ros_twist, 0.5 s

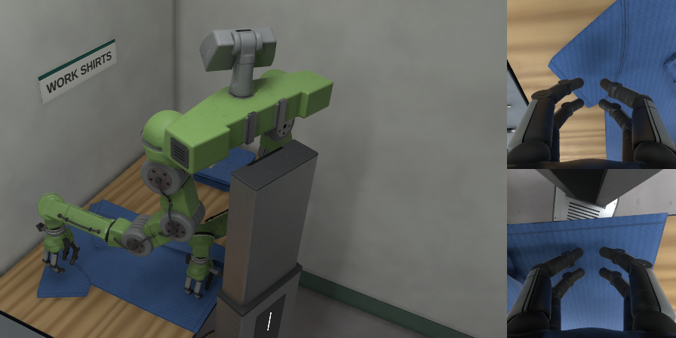R 74 82 848, 1 0 -100, -29 96 -1, 22, tips 18 -19 147, 18 19 146, -18 19 146, -18 -19 147. L 431 376 895, 0 -1 -100, 21 -98 1, 23, tips 18 20 146, 18 -19 147, -18 -20 147, -18 20 147. Base. Camera -750 842 2195, 52 -61 -59, -72 -69 9

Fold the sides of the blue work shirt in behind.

right_twist: {linear: {x: -0.060, y: 0.142, z: -0.012}, angular: {x: 0.00, y: -0.01, z: 0.09}}
right_gripper: {position: 0.022}
right_thumb: {thumb_x: 0.000, thumb_y: 0.000, thumb_z: 0.000}
right_index: {index_x: 0.000, index_y: 0.000, index_z: 0.000}
right_middle: {middle_x: 0.000, middle_y: 0.000, middle_z: 0.000}
right_ring: {ring_x: 0.000, ring_y: 0.000, ring_z: 0.000}
left_twist: {linear: {x: -0.017, y: 0.103, z: -0.068}, angular: {x: -0.01, y: -0.01, z: 0.22}}
left_gripper: {position: 0.023}
left_thumb: {thumb_x: 0.000, thumb_y: 0.000, thumb_z: 0.000}
left_index: {index_x: 0.000, index_y: 0.000, index_z: 0.000}
left_middle: {middle_x: 0.000, middle_y: 0.000, middle_z: 0.000}
left_ring: {ring_x: 0.000, ring_y: 0.000, ring_z: 0.000}
cmd_vel: {linear: {x: 0.000, y: 0.000}, angular: {z: 0.000}}
